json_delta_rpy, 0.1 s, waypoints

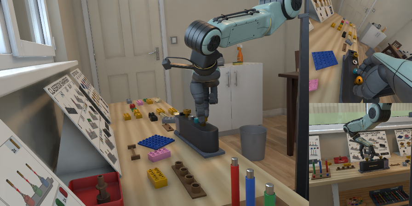R 508 -51 115, 0 0 -100, -65 -76 0, 38, tips 19 27 149, 31 85 150, 8 85 150, -13 49 79. Base. Camera 955 542 325, -42 -88 -21, -89 45 -9

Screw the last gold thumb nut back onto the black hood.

{"arm": {"position": {"x": -1.0, "y": 0.4, "z": -0.5}, "rotation": {"roll": -0.1, "pitch": 0.0, "yaw": 11.3}, "grip": 0.34, "thumb": {"thumb_x": 0.1, "thumb_y": 0.1, "thumb_z": 0.0}, "index": {"index_x": -0.1, "index_y": -0.3, "index_z": -0.6}, "middle": {"middle_x": -0.4, "middle_y": 0.0, "middle_z": 0.7}, "ring": {"ring_x": 0.0, "ring_y": 0.1, "ring_z": -0.7}}}
